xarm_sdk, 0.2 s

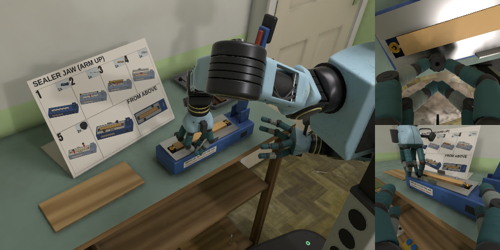R 205 196 93, 56 83 -2, 83 -56 1, 112, tips 19 -66 131, 19 66 131, -19 66 131, -19 -66 131. L 244 407 83, 0 0 -100, -2 -100 0, 17, tips 19 17 129, 19 -17 130, -19 -4 129, -19 5 129. Base. Camera -430 750 757, 71 -33 -62, -39 -92 4
right.set_servo_cartesian([205.1, 196.1, 92.5, 157.2, -89.0, 78.9])
right.set_gripper_position(850)
right.move_thumb(18.6, -65.9, 131.1)
right.move_index(18.6, 65.7, 131.2)
right.move_middle(-18.6, 65.7, 131.2)
right.move_ring(-18.6, -65.8, 131.2)
left.set_servo_cartesian([244.1, 406.9, 83.3, -179.9, 0.1, -1.3])
left.set_gripper_position(131)
left.move_thumb(18.7, 16.6, 129.3)
left.move_index(18.6, -16.9, 130.3)
left.move_middle(-18.6, -4.2, 129.1)
left.move_ring(-18.6, 5.4, 129.2)
base.move(0.0, 0.0, 0.0)

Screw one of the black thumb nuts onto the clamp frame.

right.set_servo_cartesian([205.3, 195.8, 92.5, 153.5, -89.1, 82.7])
right.move_thumb(18.6, -65.8, 131.2)
right.move_ring(-18.6, -65.7, 131.2)
left.set_servo_cartesian([244.3, 406.9, 83.8, -179.9, 0.1, -4.3])
left.set_gripper_position(19)
left.move_thumb(18.7, -5.4, 119.3)
left.move_index(19.6, 19.1, 108.3)
left.move_middle(-18.6, 26.1, 105.6)
left.move_ring(-18.6, -25.9, 105.7)
base.move(-0.1, 0.0, 0.0)
